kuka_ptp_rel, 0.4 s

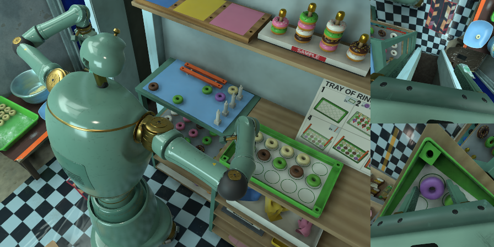R joints 86 103 -84 125 114 -93 91, 336 -474 22, 0 0 -100, 67 75 0, 64. L joints 140 84 -109 117 148 -130 80, 407 420 169, 0 0 -100, 1 100 0, 110. Torso joints 219. Base. Camera -355 -700 1105, 51 38 -77, 56 -83 -3

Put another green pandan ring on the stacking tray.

R: PTP_REL {A1 4.60, A2 0.27, A3 -0.48, A4 0.58, A5 3.67, A6 -5.21, A7 2.23}
L: PTP_REL {A1 -0.28, A2 -0.02, A3 -0.10, A4 -0.04, A5 -0.42, A6 0.41, A7 -0.34}
SET_torso({t1 1.3})
